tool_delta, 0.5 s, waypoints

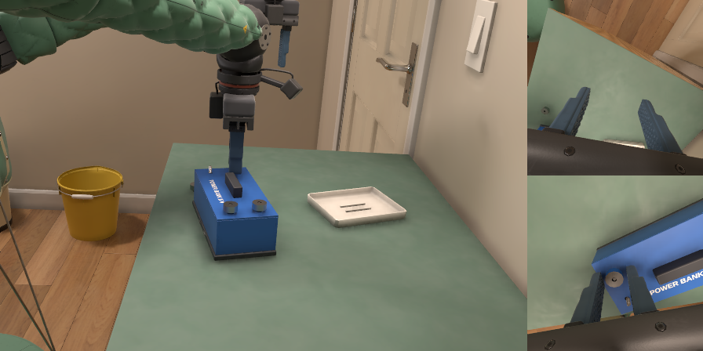R -24 332 869, 0 100 0, 6 0 -100, 29. L 18 214 1150, -1 100 0, 96 1 28, 60. Camera 416, 3 38 93, 100 -7 0

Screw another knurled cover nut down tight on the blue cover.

R500500501500500382500 L500500500
